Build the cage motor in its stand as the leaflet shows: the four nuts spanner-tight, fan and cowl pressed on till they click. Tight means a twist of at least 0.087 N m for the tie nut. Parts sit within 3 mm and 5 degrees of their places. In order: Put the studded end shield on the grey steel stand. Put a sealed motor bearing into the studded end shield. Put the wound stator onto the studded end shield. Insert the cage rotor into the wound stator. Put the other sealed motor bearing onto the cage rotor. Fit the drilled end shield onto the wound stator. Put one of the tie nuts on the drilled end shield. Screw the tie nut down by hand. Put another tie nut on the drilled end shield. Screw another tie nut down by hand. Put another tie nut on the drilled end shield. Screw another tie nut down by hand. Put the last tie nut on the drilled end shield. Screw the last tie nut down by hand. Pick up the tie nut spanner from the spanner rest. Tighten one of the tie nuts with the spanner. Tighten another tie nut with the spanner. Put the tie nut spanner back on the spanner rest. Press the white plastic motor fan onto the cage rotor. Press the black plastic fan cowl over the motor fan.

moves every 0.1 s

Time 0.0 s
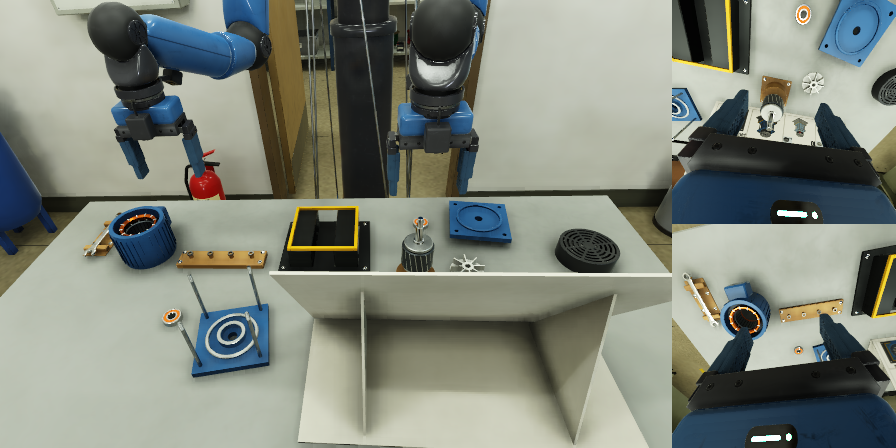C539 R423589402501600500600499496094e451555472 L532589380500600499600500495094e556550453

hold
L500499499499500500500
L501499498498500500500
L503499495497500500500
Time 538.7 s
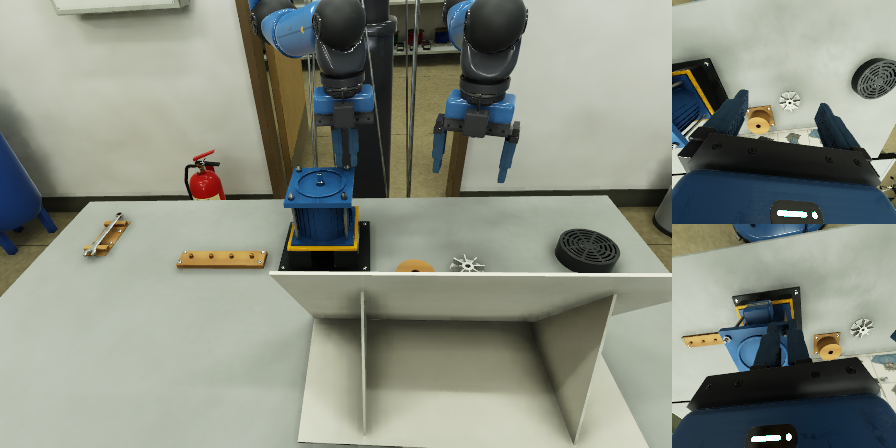C539 R501591408501600500600499503015e466545479 L552592395499600499592500462094e565545473

R499499500500475500500
R499500499500475500500
R498500499500475500500
R498499499500476500500
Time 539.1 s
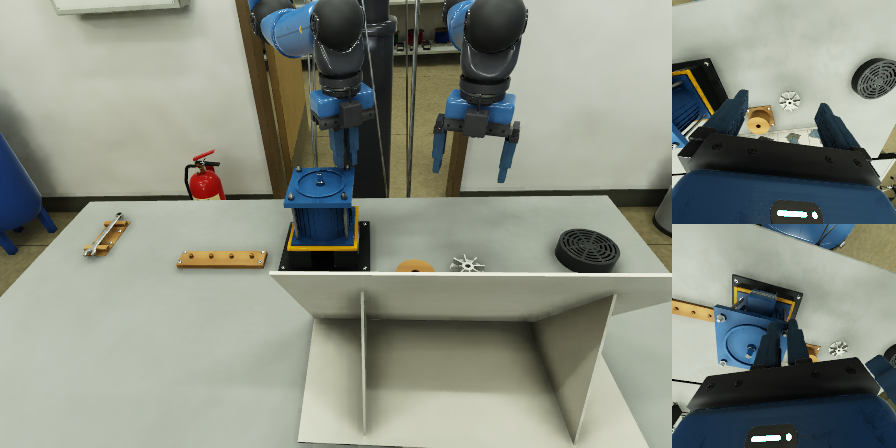C539 R500591408501600500591499541015e466545479 L552592395499600499592500462094e565545473

R499499500500481500500
R499500500500486500500
R500502500500491500500
R500504499500496500500
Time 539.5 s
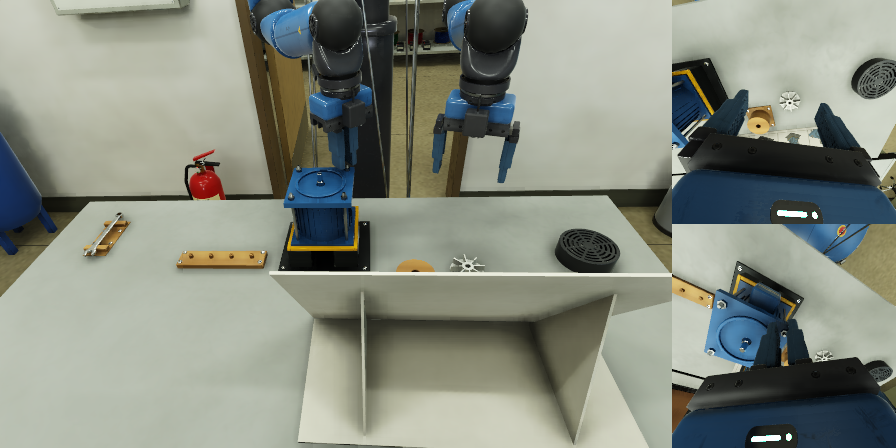C539 R500592408501600501582499558015e466545479 L552592395499600499592500462094e565545473

R500504499
R500504499
R500503500
hold
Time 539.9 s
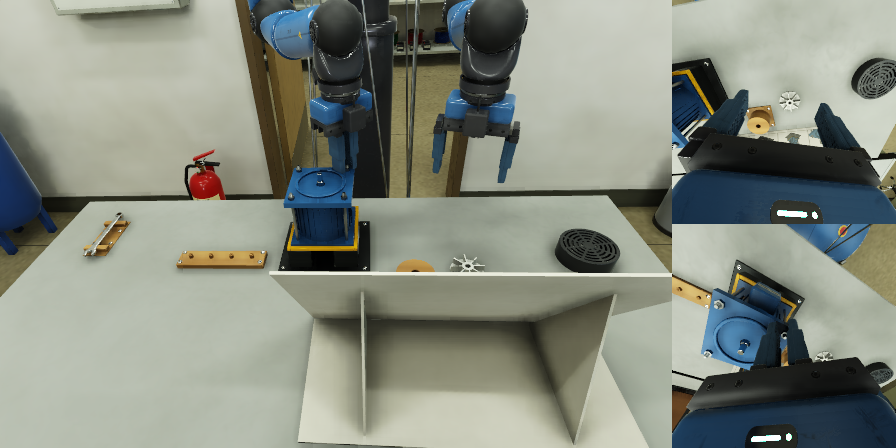C539 R500593407501600501582499558015e466545479 L552592395499600499592500462094e565545473

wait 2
R500499500500500500497
R500500500500500500496
R500500500
hold
R500499500500500500497
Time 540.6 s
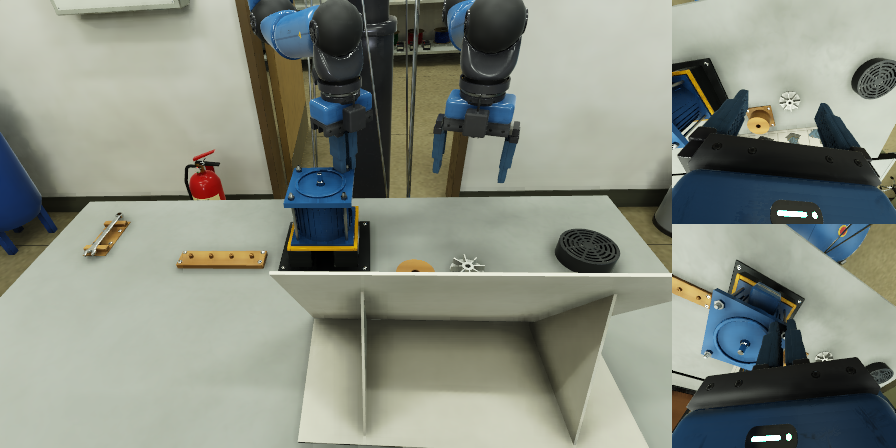C539 R500593407501600501582499558011e466545479 L552592395499600499592500462094e565545473

hold
hold
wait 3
R501500501500505500500
R501500501500511500500
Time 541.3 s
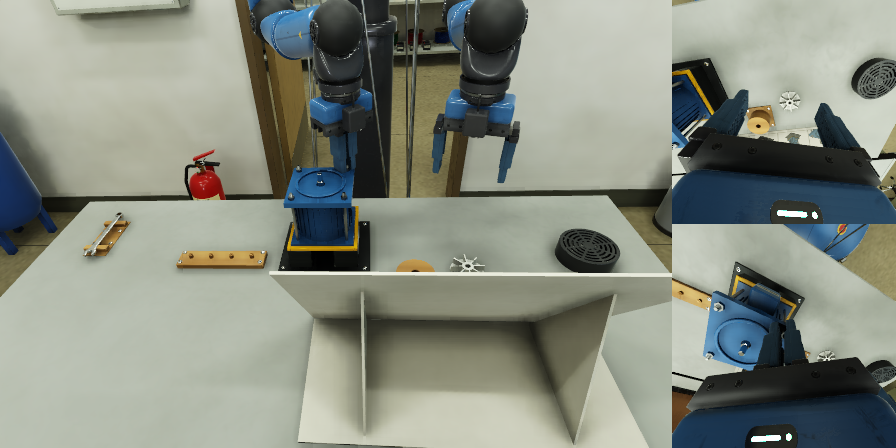C539 R500593407501600501585499553009e466545479 L552592395499600499592500462094e565545473

R501500501500517500500
R501500501500522500500
R501500501500524500500
R501501501500524500500
